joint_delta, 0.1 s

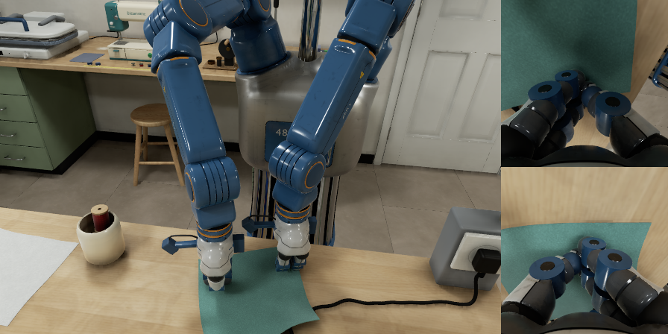R joints 13 79 22 63 -56 52 -160, 590 -129 23, 0 0 -100, -98 -21 0, 0, tips 0 -7 115, 16 2 117, -16 2 117. L joints -15 77 -4 75 -27 36 51, 525 -3 24, 0 0 -100, -97 -23 0, 0, tips 0 3 116, 15 -8 119, -16 -7 119. Torso joints 331. Camera 1030 -7 569, -82 -12 -55, -15 99 1

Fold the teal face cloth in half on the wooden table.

R505482489541496479538501t500505497i499495497m501499499 L498498500514493493490500t500495497i501504498m500503499
